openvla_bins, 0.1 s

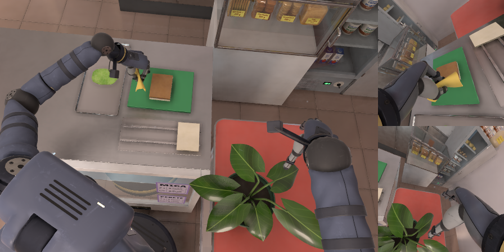R 267 50 728, -7 42 91, 52 -76 39, 96, tips 15 -12 123, 21 106 124, 4 106 125, -13 107 122, -28 104 102. L -186 -184 1125, -8 42 90, -97 19 -17, 0, tips 16 -35 124, 24 -49 125, 6 -49 125, -10 -43 56, -22 -42 51. Base. Camera 1072, 7 -42 -91

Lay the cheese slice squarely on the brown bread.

128 128 128 128 128 128 255 128 128 128 128 128 128 128 128 128 128 128 128 128 128 128 137 127 131 126 133 140 0 128 128 128 128 128 128 128 128 128 128 128 128 128 128 128 128 128 128
